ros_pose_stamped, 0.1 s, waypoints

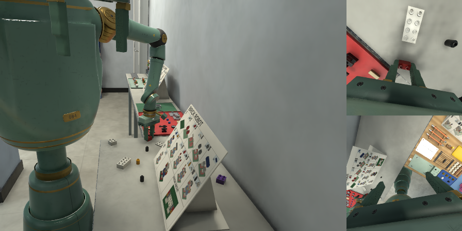R 451 -147 528, 0 0 -100, 0 -100 0, 110. L 70 482 20, 0 0 -100, -11 -99 0, 31. Base. Camera 797 -432 567, -51 79 -34, 83 55 6
right_pose: {position: {x: 0.4513, y: -0.1471, z: 0.5279}, orientation: {x: -1.000, y: 0.000, z: 0.001, w: 0.001}}
right_gripper: {position: 0.1100}
left_pose: {position: {x: 0.0701, y: 0.4819, z: 0.0198}, orientation: {x: 0.998, y: -0.056, z: -0.002, w: 0.000}}
left_gripper: {position: 0.0306}
base: {forward: 0.0000, left: 0.0000, turn_left: 0.000}

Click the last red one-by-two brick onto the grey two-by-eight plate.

right_pose: {position: {x: 0.4514, y: -0.1473, z: 0.5276}, orientation: {x: -1.000, y: 0.000, z: 0.000, w: 0.000}}
left_pose: {position: {x: 0.0707, y: 0.4822, z: 0.0456}, orientation: {x: 0.998, y: -0.056, z: -0.002, w: 0.000}}
left_gripper: {position: 0.0000}
base: {forward: 0.0003, left: 0.0000, turn_left: 0.000}
